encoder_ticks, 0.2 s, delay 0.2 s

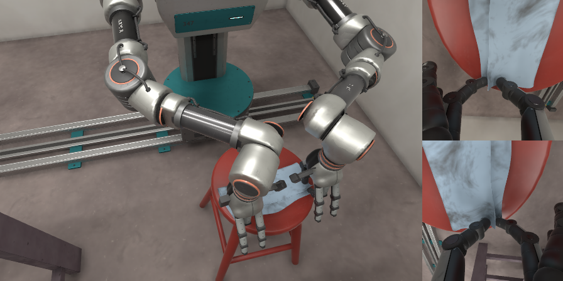R joints 78 5 -79 58 78 -95 45, 697 -70 476, -8 -2 -100, 99 12 -9, 5, tips 0 -12 146, 23 94 136, 0 11 147, -23 94 136. L joints 74 19 -75 77 77 -98 61, 667 137 475, -9 -1 -100, -99 -11 9, 11, tips 0 14 146, 23 -89 140, 0 -14 146, -23 -89 140. Torso joints 266. Base. Camera 936 -194 1135, -58 13 -81, 22 98 0
2934,2110,1147,2712,2935,962,2561,5,0,-12,146,23,94,136,0,11,147,-23,94,136,2887,2266,1196,2921,2927,935,2747,11,0,14,146,23,-89,140,0,-14,146,-23,-89,140,266,0,0,2048

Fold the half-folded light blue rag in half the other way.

2947,2077,1147,2638,2935,966,2521,35,0,-27,145,23,102,130,0,25,147,-23,102,130,2898,2246,1197,2871,2926,936,2718,63,0,41,145,23,-103,129,0,-40,146,-23,-103,129,266,0,0,2048
